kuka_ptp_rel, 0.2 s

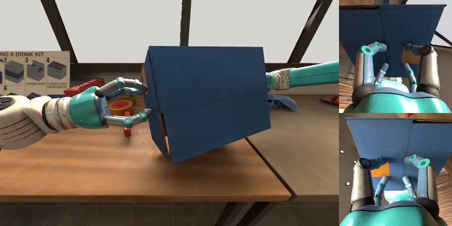R joints 38 67 -55 69 -9 87 -39, 435 -322 175, -9 100 -2, -95 -9 -29, 54, tips 0 -34 123, 34 0 123, 0 34 123, -33 0 123. L joints 34 34 -50 103 -53 26 -6, 402 -31 175, 9 -100 1, 95 9 29, 54, tips 0 34 123, 34 0 123, 0 -34 123, -34 0 123. Torso joints 462. Base. Head -16 30. Camera 164 -25 280, 83 -24 -50, -27 -96 0

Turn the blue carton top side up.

R: PTP_REL {A1 0.41, A2 0.79, A3 -1.43, A4 1.07, A5 1.17, A6 -0.76, A7 6.85}
R: GRIP(54.6)
R: SET_middle({middle_x 0.0, middle_y 0.1, middle_z -0.9})
L: PTP_REL {A1 0.84, A2 0.64, A3 -0.81, A4 -0.32, A5 2.79, A6 0.15, A7 4.98}
L: GRIP(54.7)
L: SET_ring({ring_x -1.9, ring_y 0.0, ring_z -0.1})
